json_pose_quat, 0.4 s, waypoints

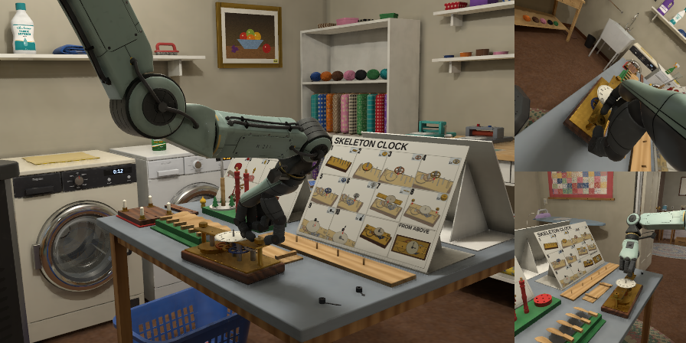R 510 -99 74, 1 -1 -100, 23 97 0, 15, tips 23 32 128, 23 80 130, 8 53 90, -13 49 80. Base. Camera -456 -642 415, 86 49 -16, 49 -87 -3
{"arm": {"position": [0.510, -0.099, 0.074], "rotation": [0.006, 0.116, 0.993, -0.003], "gripper": 0.015, "thumb": [0.023, 0.032, 0.128], "index": [0.023, 0.080, 0.130], "middle": [0.008, 0.053, 0.090], "ring": [-0.013, 0.049, 0.080]}, "base": [0.000, 0.000, 0.000]}

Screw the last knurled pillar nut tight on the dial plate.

{"arm": {"position": [0.509, -0.097, 0.074], "rotation": [0.000, -0.144, 0.990, -0.003], "thumb": [0.023, 0.033, 0.128], "index": [0.023, 0.081, 0.130]}}
